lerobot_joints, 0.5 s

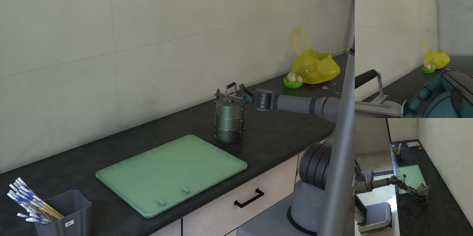R joints 84 81 83 98 28 -52 -39, 599 -326 182, 81 -2 -59, 12 -97 20, 1, tips 15 28 90, 16 45 92, 6 37 55. Torso joints 590. Base. Camera -385 852 819, 69 -58 -43, -65 -76 -1
{"j1.pos": 84.4, "j2.pos": 80.9, "j3.pos": 83.2, "j4.pos": 97.6, "j5.pos": 28.1, "j6.pos": -51.6, "j7.pos": -39.5, "grip.pos": 1, "thumb_x.pos": 14.7, "thumb_y.pos": 27.7, "thumb_z.pos": 90.4, "index_x.pos": 15.8, "index_y.pos": 45.2, "index_z.pos": 91.9, "middle_x.pos": 5.5, "middle_y.pos": 37.2, "middle_z.pos": 54.6, "t1.pos": 589.6, "forward.pos": 0.0, "left.pos": 0.0, "turn_left.pos": 0.0}

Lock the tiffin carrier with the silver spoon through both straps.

{"j1.pos": 84.1, "j2.pos": 80.9, "j3.pos": 83.2, "j4.pos": 97.3, "j5.pos": 28.1, "j6.pos": -51.7, "j7.pos": -39.5, "grip.pos": 12, "thumb_x.pos": 14.5, "thumb_y.pos": 20.9, "thumb_z.pos": 90.7, "index_x.pos": 14.8, "index_y.pos": 53.9, "index_z.pos": 91.6, "middle_x.pos": 5.5, "middle_y.pos": 36.2, "middle_z.pos": 56.4, "t1.pos": 589.6, "forward.pos": -0.2, "left.pos": 0.1, "turn_left.pos": 0.0}
